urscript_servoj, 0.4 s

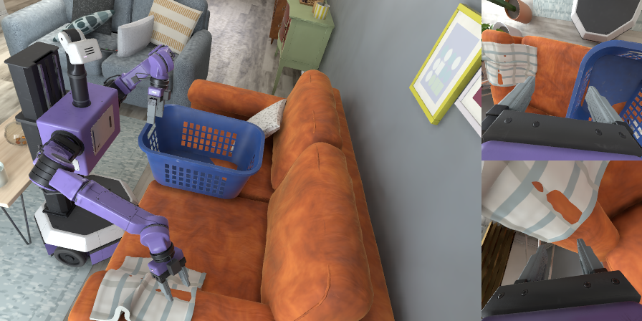R joints 147 45 6 71 -47 -53 50, 635 -587 259, 45 -31 -84, 57 82 0, 55. L joints 135 22 93 90 101 110 -139, 379 -35 465, 0 -31 -95, 0 95 -31, 94. Torso joints 401. Camera 713 -1031 1202, 3 76 -65, 98 13 18
servoj([2.5623, 0.7851, 0.1131, 1.2379, -0.8283, -0.9277, 0.8640]) # right
rq_move(105) # right
servoj([2.3497, 0.3852, 1.6314, 1.5676, 1.7665, 1.9174, -2.4258]) # left
rq_move(0) # left
set_torso([0.401])

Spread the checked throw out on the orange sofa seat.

servoj([2.4580, 0.8720, 0.1688, 1.1384, -0.8323, -0.7863, 0.7544]) # right
rq_move(104) # right
servoj([2.3497, 0.3843, 1.6312, 1.5667, 1.7664, 1.9175, -2.4261]) # left
